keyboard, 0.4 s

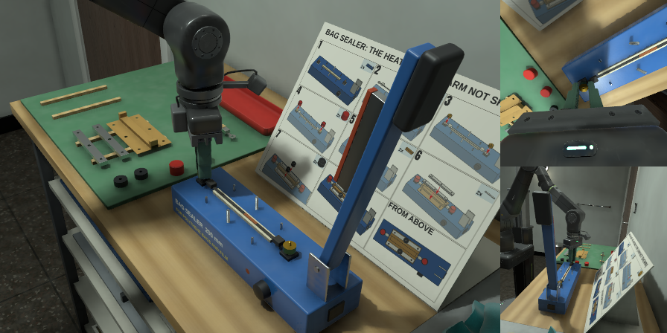R -72 486 728, 0 100 0, 22 0 -98, 17. Base. Camera 571, 0 55 83, 100 -1 0

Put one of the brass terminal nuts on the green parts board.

> d1 r7 x17
